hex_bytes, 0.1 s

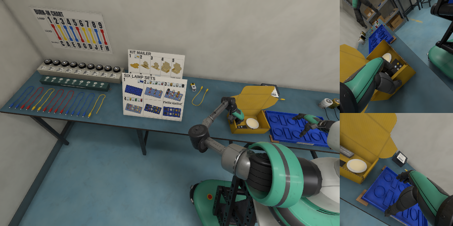R 814 783 476, 0 100 8, 6 -8 99, 96, tips 15 -10 124, 21 103 125, 4 103 125, -13 104 121, -28 102 103. L 478 893 558, 0 100 1, -98 0 18, 3, tips 16 -35 123, 21 -55 125, 3 -52 124, -12 -50 120, -26 -50 109. Base. Camera 1746, 4 82 58, 100 -5 0

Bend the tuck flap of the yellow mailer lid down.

8008008008008008000008008008008008008008008008008008008008008008008058038007FD81C832FFF800800800800800800800800800800800800800800800800800800
